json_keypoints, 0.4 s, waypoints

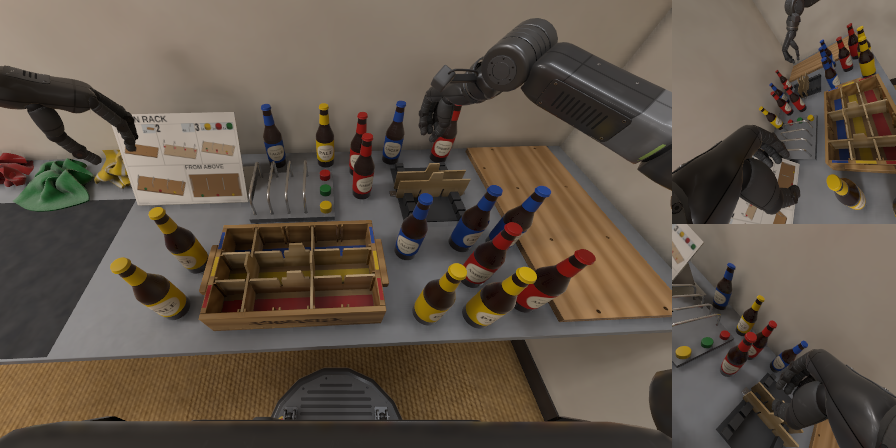R 595 -210 1076, 4 1 -100, 95 30 4, 13, tips 15 33 124, 21 61 125, 4 62 125, -12 63 122, -27 64 109. L 443 380 1144, 5 -7 -100, -57 82 -9, 40, tips 15 -19 125, 21 -74 125, 4 -74 126, -13 -75 122, -28 -76 110. Base. Head 0 52. Camera 75 1 1418, 61 0 -79, 0 -100 0
{"right": {"points": [590.4, -211.1, 1195.8, 578.7, -214.8, 1075.2, 610.6, -204.6, 1076.5], "thumb": [15.0, 33.1, 124.0], "index": [21.2, 61.1, 125.1], "middle": [3.9, 62.1, 124.8], "ring": [-12.4, 62.6, 121.8], "little": [-27.2, 64.1, 109.3]}, "left": {"points": [437.3, 389.2, 1263.6, 425.8, 405.0, 1141.5, 459.8, 355.9, 1146.7], "thumb": [15.2, -19.2, 124.5], "index": [21.2, -74.4, 125.5], "middle": [4.0, -74.0, 125.6], "ring": [-12.6, -74.5, 121.6], "little": [-27.8, -76.2, 109.5]}, "base": [0.0, 0.0, 0.000], "head": [0.001, 0.900]}

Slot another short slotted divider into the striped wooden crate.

{"right": {"points": [639.0, -277.1, 1172.7, 628.3, -278.7, 1052.2, 659.1, -276.4, 1053.4], "thumb": [15.0, 35.7, 123.7], "index": [21.1, 60.5, 124.2], "middle": [3.9, 62.0, 124.9], "ring": [-12.4, 61.6, 121.8], "little": [-27.2, 63.8, 109.3]}, "left": {"points": [437.5, 389.1, 1263.7, 426.1, 404.9, 1141.5, 460.2, 355.7, 1146.7], "thumb": [15.5, -19.6, 124.5], "middle": [4.0, -74.0, 125.5], "ring": [-12.6, -74.6, 121.6], "little": [-27.8, -75.6, 109.5]}, "head": [-0.002, 0.900]}
